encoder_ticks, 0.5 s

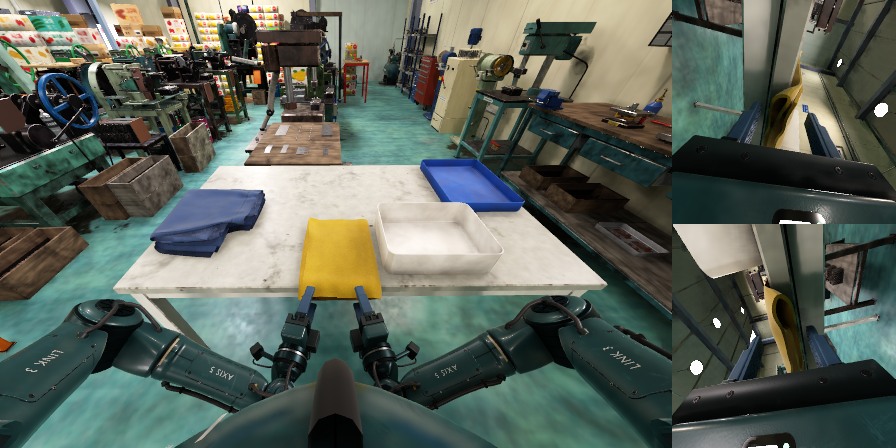R joints 53 27 -122 106 -50 -91 29, 423 -58 -1, 98 21 -4, -4 0 -100, 61. L joints 52 28 -121 107 -51 -90 28, 422 62 0, 98 -21 -4, 4 0 100, 61. Torso joints 367. Base. Head 0 40. Camera 114 0 505, 77 0 -64, 0 -100 0
2652,2350,658,3258,1483,1011,2377,61,2642,2364,669,3265,1471,1019,2368,61,367,0,0,2048,2047,2503

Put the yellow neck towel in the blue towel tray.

2663,2350,670,3242,1485,1030,2382,47,2654,2364,684,3247,1478,1041,2373,47,367,0,0,2048,2049,2503
